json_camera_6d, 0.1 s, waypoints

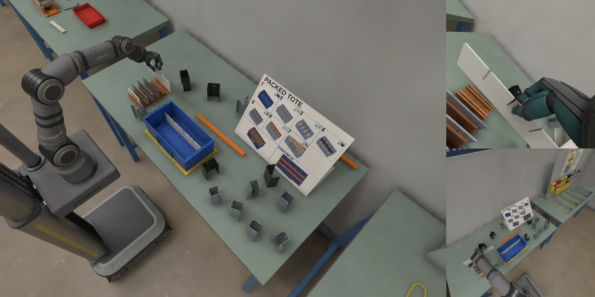R -300 -351 1206, 0 52 86, 73 -58 35, 0, tips 12 35 104, 17 45 105, 1 44 105. Base. Camera 1031, 0 -52 -85
{"arm": {"position": [-0.300, -0.351, 1.206], "rotation": [-0.680, -0.627, 0.379, 0.733, -0.584, 0.349], "gripper": 0.000, "thumb": [0.012, 0.035, 0.104], "index": [0.017, 0.045, 0.105], "middle": [0.001, 0.044, 0.105]}, "base": [0.000, 0.000, 0.000]}

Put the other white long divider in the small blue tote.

{"arm": {"position": [-0.275, -0.291, 1.169], "rotation": [-0.674, -0.633, 0.381, 0.738, -0.570, 0.360], "gripper": 0.000, "thumb": [0.015, 0.064, 0.088], "index": [0.016, 0.026, 0.095], "middle": [0.004, 0.034, 0.099]}, "base": [0.001, 0.000, 0.000]}
